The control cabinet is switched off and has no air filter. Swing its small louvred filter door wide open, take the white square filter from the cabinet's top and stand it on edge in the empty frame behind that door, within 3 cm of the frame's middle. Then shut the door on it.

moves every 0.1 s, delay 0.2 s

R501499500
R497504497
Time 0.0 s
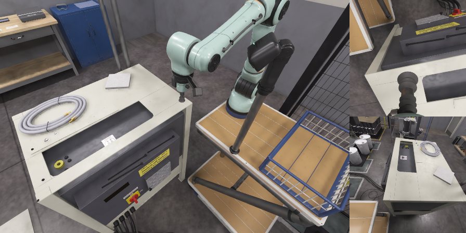C548 R507607367500600500425500434040e584546420

R490512493
R483520488501500500500
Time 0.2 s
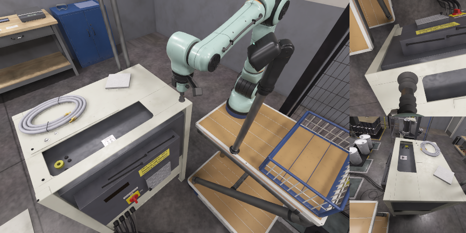C548 R506608367500600500425500434040e583546419

R477527485
R473531482501500501500
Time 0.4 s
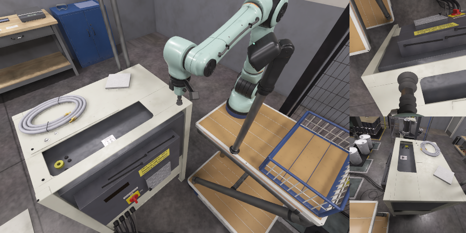C548 R504611365500600500425500434040e581547418

R471533481502500501500
R471534481
